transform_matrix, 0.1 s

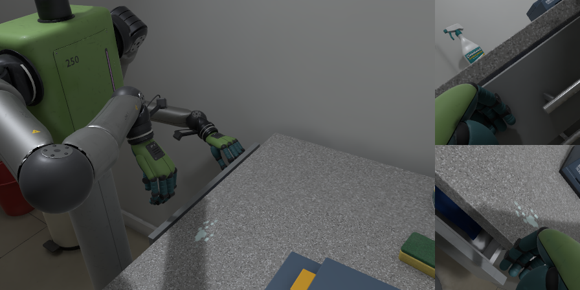R 302 -69 961, -29 -7 -96, 95 -13 -27, 26, tips 15 26 124, 21 67 125, 4 67 125, -12 68 121, -27 70 109. L 338 279 798, 51 -29 -81, -75 31 -58, 26, tips 15 -26 124, 21 -68 125, 4 -67 126, -12 -67 121, -28 -70 109. Camera 772 -654 1536, -39 76 -53, 90 43 -5
right matrix: 0.107 0.952 -0.286 0.302 0.988 -0.133 -0.073 -0.069 -0.108 -0.275 -0.955 0.961; gripper: 0.026; thumb: 0.015 0.026 0.124; index: 0.021 0.067 0.125; middle: 0.004 0.067 0.125; ring: -0.012 0.068 0.121; little: -0.027 0.070 0.109
left matrix: -0.424 -0.749 0.509 0.338 -0.904 0.311 -0.294 0.279 0.062 -0.585 -0.809 0.798; gripper: 0.026; thumb: 0.015 -0.026 0.124; index: 0.021 -0.068 0.125; middle: 0.004 -0.067 0.126; ring: -0.012 -0.067 0.121; little: -0.028 -0.070 0.109

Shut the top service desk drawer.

right matrix: 0.107 0.952 -0.287 0.302 0.988 -0.133 -0.073 -0.068 -0.108 -0.275 -0.955 0.961; thumb: 0.015 0.025 0.125; index: 0.021 0.067 0.126
left matrix: -0.390 -0.700 0.598 0.377 -0.919 0.255 -0.301 0.272 0.058 -0.667 -0.743 0.791; gripper: 0.027; middle: 0.004 -0.068 0.125; ring: -0.013 -0.070 0.121; little: -0.029 -0.070 0.109
